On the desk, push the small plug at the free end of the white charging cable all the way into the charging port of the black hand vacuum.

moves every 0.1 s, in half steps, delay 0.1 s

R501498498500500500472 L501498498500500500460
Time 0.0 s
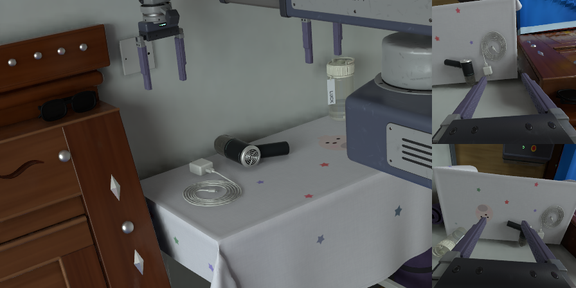C520 R554600651500600500418500443080e568537630 L461600628500600500418500443080e476537607

R497498501500504500500 L504498498500506500460
R493498503501512503500 L509498497500518500460
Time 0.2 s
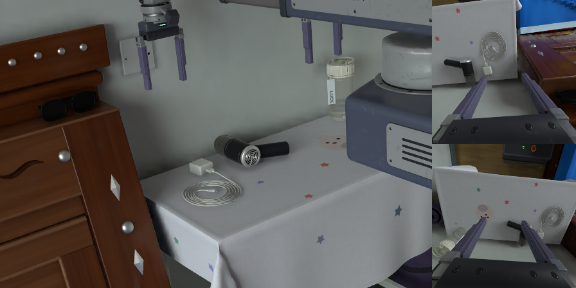C520 R554600651500600500418500443080e568537630 L461600628500600500418500443080e476537607

R484498509501528506500 L518498495500536500460
R477498516502544508500 L527498492501558498460
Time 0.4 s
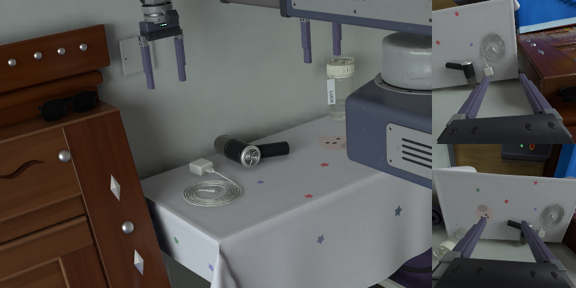C520 R553600652499600500415499448075e567537630 L462600628500600500414500450065e476537607

R469496520502554511500 L533498491499574497466
R467496521501560513500 L534498492499580497500
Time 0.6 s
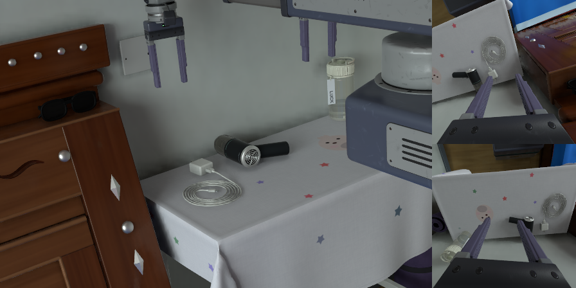C520 R551600653496600501407497462057e567537631 L465600627501600500405501469047e478537606

R467496521501562513500 L533498494499584497500
R467496524498562513500 L532498492502584497500
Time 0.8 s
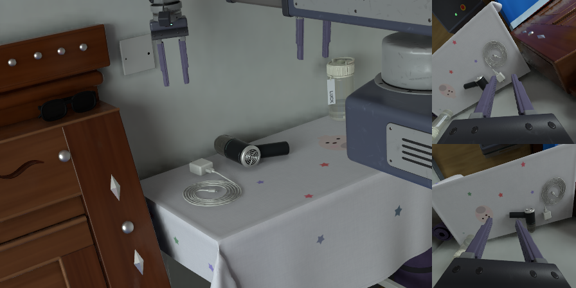C520 R547600656492600503402493482052e566537632 L468600626501600499400501497029e481537605

R465494523497562515500 L529498493502584497500
R465494523495562514500 L526498491502584497500
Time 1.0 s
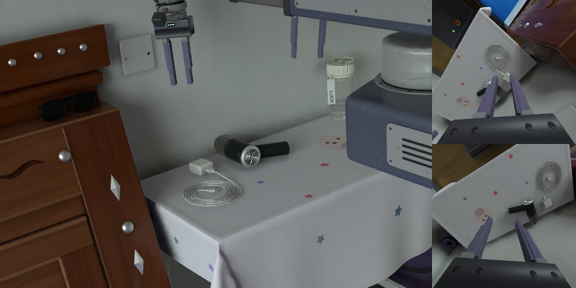C520 R544599658489599504401489503052e565537634 L471600626502600500403502525026e483537605

R467494521495562514500 L524498492502586497500
R465494523494562516500 L521498495502586497500
